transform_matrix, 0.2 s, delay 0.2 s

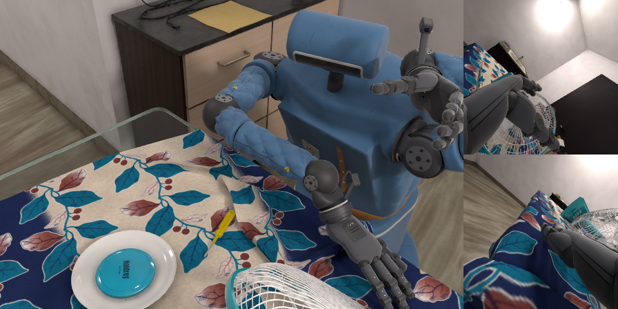R 497 314 742, 2 19 -98, 16 97 19, 28, tips 58 103 74, 33 142 97, 6 153 101, -22 144 97. L 483 305 1138, 99 -9 14, -10 -100 0, 96, tips 17 13 122, 29 -106 124, 6 -107 125, -18 -107 121. Camera 1066 548 1501, -53 -58 -62, -74 67 0
right matrix: -0.987 0.162 0.023 0.497 0.163 0.968 0.189 0.314 0.008 0.190 -0.982 0.742; gripper: 0.028; thumb: 0.058 0.103 0.074; index: 0.033 0.142 0.097; middle: 0.006 0.153 0.101; ring: -0.022 0.144 0.097
left matrix: -0.136 -0.095 0.986 0.483 0.015 -0.995 -0.094 0.305 0.991 0.001 0.137 1.138; gripper: 0.096; thumb: 0.017 0.013 0.122; index: 0.029 -0.106 0.124; middle: 0.006 -0.107 0.125; ring: -0.018 -0.107 0.121

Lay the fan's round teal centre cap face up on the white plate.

right matrix: -0.990 0.137 0.026 0.474 0.139 0.970 0.197 0.309 0.002 0.199 -0.980 0.730
left matrix: -0.137 -0.096 0.986 0.483 0.013 -0.995 -0.095 0.305 0.990 0.000 0.138 1.137
